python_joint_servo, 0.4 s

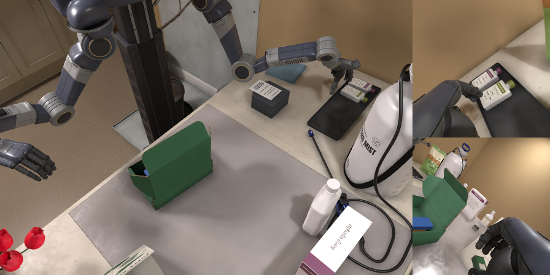R joints 102 47 -31 75 98 -115 -72, 274 -522 1000, 37 29 -88, 69 55 47, 31, tips 15 24 125, 21 70 126, 4 69 125, -13 70 121, -28 72 109. L joints 19 37 20 74 -39 -82 57, 485 550 859, 13 2 -99, 9 -100 0, 96, tips 15 8 124, 24 -102 125, 6 -102 126, -10 -40 66, -21 -39 60. Torso joints 579. Base. Camera 981 -417 1719, -55 34 -76, 59 81 -6
right.servo_j([1.784, 0.828, -0.533, 1.305, 1.704, -2.011, -1.257])
right.gripper.move(0.031)
right.move_thumb(0.015, 0.024, 0.125)
right.move_index(0.021, 0.070, 0.126)
right.move_middle(0.004, 0.069, 0.125)
right.move_ring(-0.013, 0.070, 0.121)
right.move_little(-0.028, 0.072, 0.109)
left.servo_j([0.327, 0.640, 0.342, 1.293, -0.682, -1.426, 0.987])
left.gripper.move(0.096)
left.move_thumb(0.015, 0.008, 0.124)
left.move_index(0.024, -0.102, 0.125)
left.move_middle(0.006, -0.102, 0.126)
left.move_ring(-0.010, -0.040, 0.066)
left.move_little(-0.021, -0.039, 0.060)
torso.move(0.579)
base.move(0.000, 0.000, 0.000)

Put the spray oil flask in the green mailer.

left.servo_j([0.476, 0.828, 0.332, 0.845, -0.795, -1.212, 1.147])
left.move_thumb(0.015, 0.009, 0.124)
left.move_index(0.024, -0.103, 0.125)
left.move_middle(0.006, -0.103, 0.126)
